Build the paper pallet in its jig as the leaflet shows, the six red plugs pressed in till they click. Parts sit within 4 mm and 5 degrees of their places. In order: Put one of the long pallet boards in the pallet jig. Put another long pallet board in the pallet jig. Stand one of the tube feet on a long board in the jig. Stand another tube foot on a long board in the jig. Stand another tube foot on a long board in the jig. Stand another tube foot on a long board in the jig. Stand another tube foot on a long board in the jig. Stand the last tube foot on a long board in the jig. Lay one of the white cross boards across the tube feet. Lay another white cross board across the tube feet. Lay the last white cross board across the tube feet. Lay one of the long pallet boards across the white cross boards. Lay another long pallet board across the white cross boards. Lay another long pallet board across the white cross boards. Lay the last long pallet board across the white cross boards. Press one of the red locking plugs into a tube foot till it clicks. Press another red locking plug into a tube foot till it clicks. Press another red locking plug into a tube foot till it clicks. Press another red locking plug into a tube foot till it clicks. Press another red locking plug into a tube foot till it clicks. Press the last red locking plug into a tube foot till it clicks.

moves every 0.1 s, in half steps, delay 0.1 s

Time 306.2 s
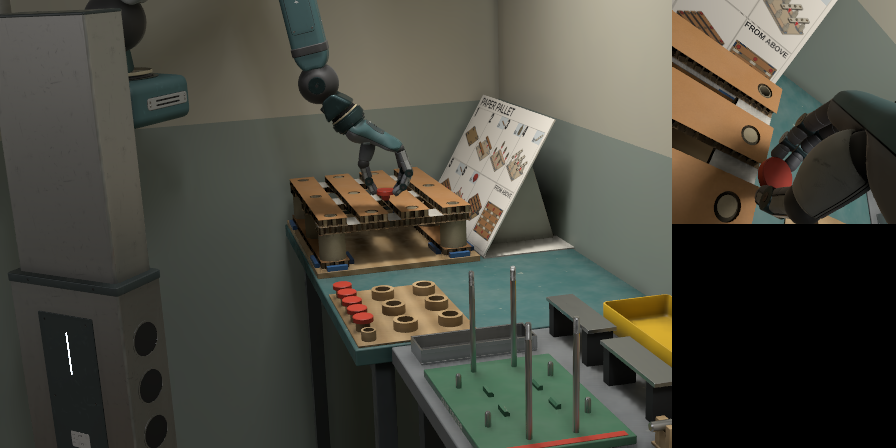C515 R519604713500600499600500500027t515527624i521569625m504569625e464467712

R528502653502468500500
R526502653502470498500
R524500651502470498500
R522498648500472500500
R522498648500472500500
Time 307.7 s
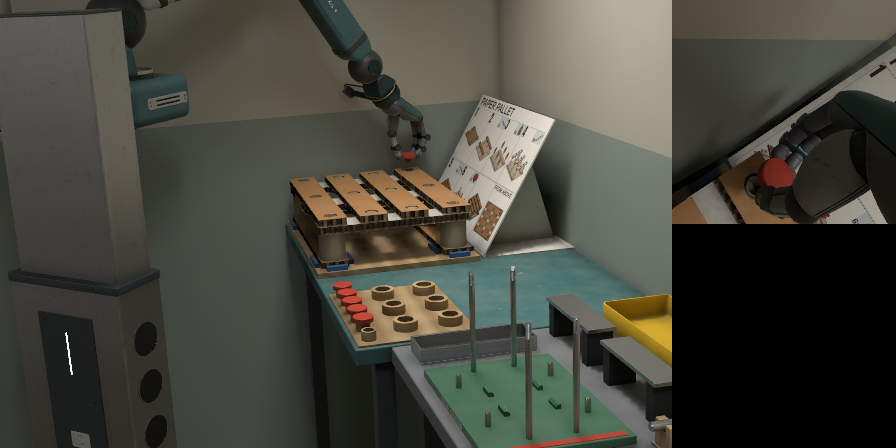C515 R535605801500600500585500553027t515527624i521569625m504569625e463486752

R498506502
R498514500
R500522500
R500526498
R500522500
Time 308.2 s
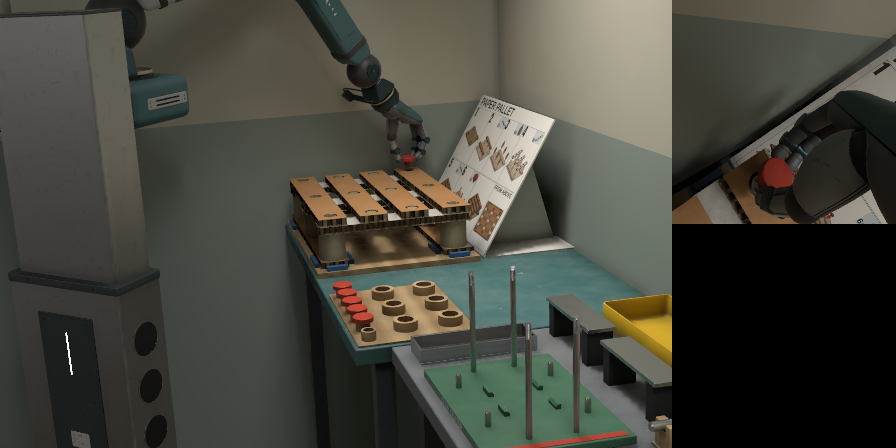C515 R535608801500600500585500553027t515527624i521569625m504569625e464489753

R500512500
R498508500
R498508498
R500506500
hold
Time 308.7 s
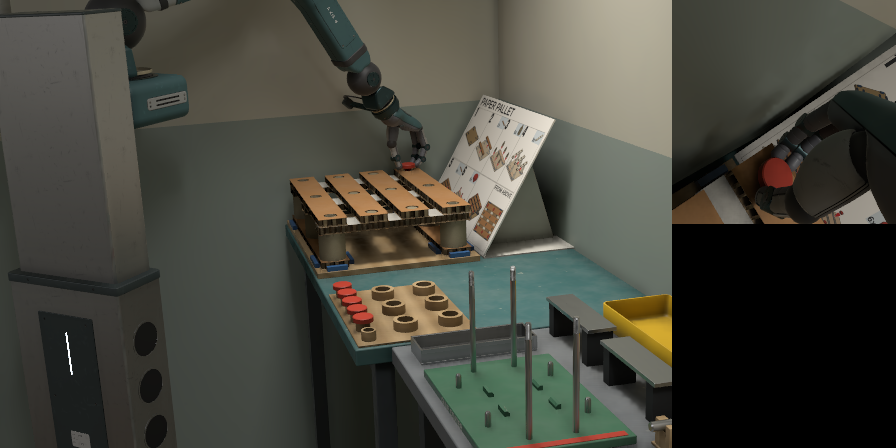C515 R534611801500600500585500553027t515527624i521569625m504569625e465491753

hold
hold
R500500500t500506498i500497499m500498499
Rt500499500i500499500m500499500
Rt500498500i500502500m500502500
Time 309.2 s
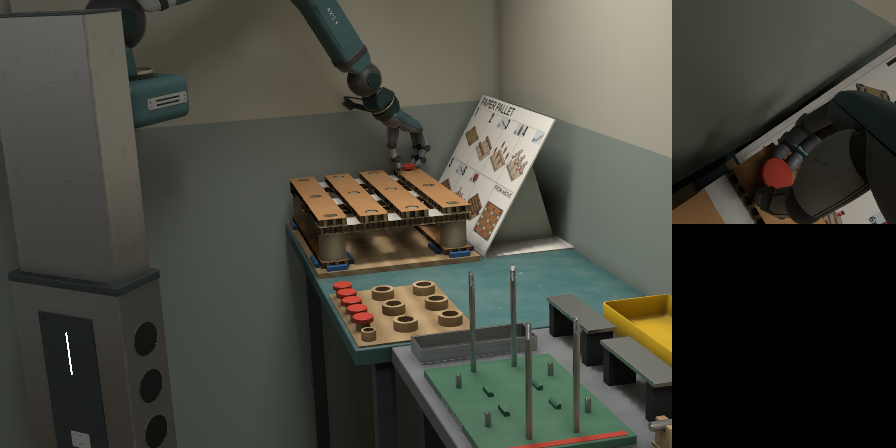C515 R535612801500600500585500553028t515526624i521569625m504569625e465491753

R500496500t500496500i500504500m500505500
R500482498t500491500i500509500m500509500
R501470496498500502500t500491500i500508500
R489474490495500505500i500504500m500504500
R478486485495500509500t501498500
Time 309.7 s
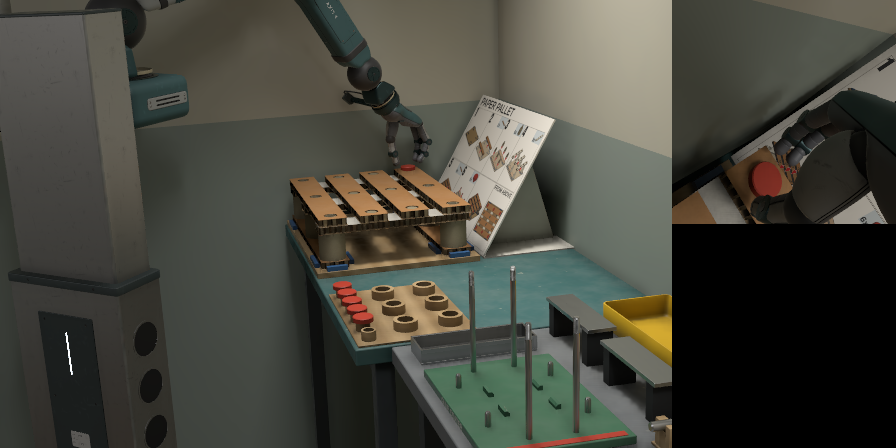C515 R534607800499600499585501553047t514516624i521578625m504578625e464487752

R472498482492500511500
R474504484492500511500
R483512490495500509500
R492518497
R498518500
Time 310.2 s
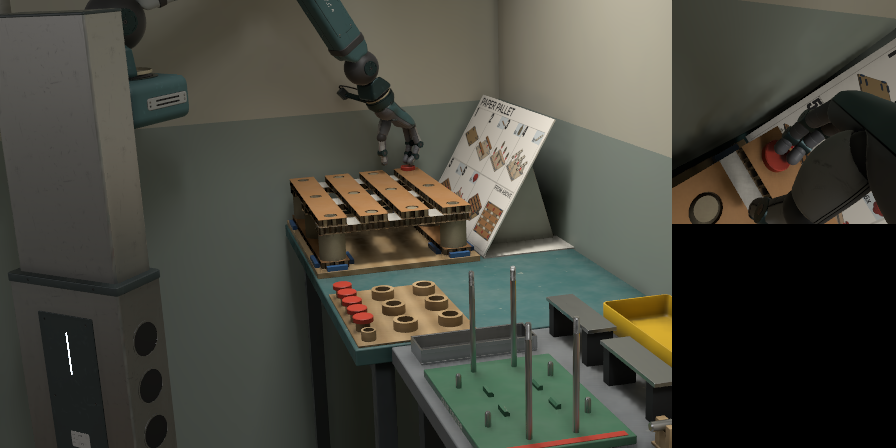C515 R528608797491599495585510552047t515516624i521577625m504578625e463485752

R500514500
Ri500501501
Rm501501501
Ri501502501
Ri501503501
R499510496m500502501
R495500479498502502500i500504501
